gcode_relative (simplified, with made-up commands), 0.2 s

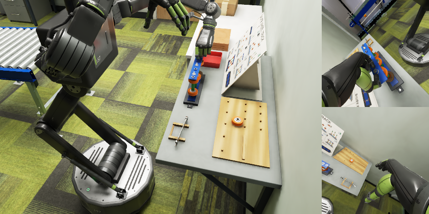R 405 -134 1281, 0 0 -100, 100 0 0, 96, tips 15 -12 123, 21 106 124, 4 106 125, -13 107 122, -28 104 102. L 462 282 945, 0 0 -100, 14 99 0, 11, tips 17 -28 106, 17 -65 108, 6 -43 74, -10 -41 66, -21 -39 60. Base. Camera 595 -816 1599, -22 71 -67, 96 27 -3

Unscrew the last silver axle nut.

T1 G91 G1 X0.3 Y-0.2 Z-0.1
T2 G91 G1 X-1.0 Y-0.8 Z-0.4 A-0.1 B0.0 C-25.3 S11.0
